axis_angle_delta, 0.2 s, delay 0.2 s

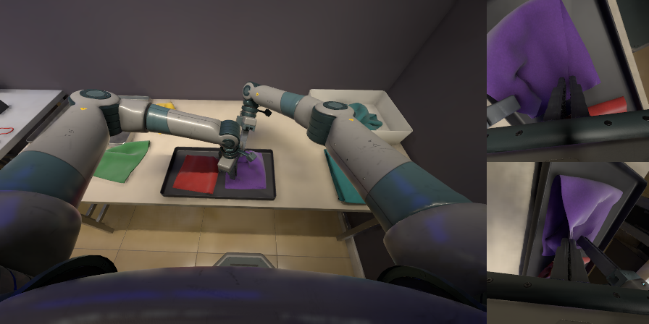R 598 32 60, -57 20 -80, -82 -19 54, 2. L 508 58 20, 1 -1 -100, -94 34 -1, 9. Base. Camera 128 3 679, 56 2 -83, 3 -100 0

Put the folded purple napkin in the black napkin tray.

right position: 0.0 0.0 0.0; gripper: 0.0
left position: 0.5 -0.2 -0.2; rotation: -0.20 -0.65 0.74 0.1; gripper: 0.8
base: 0.0 0.0 0.0
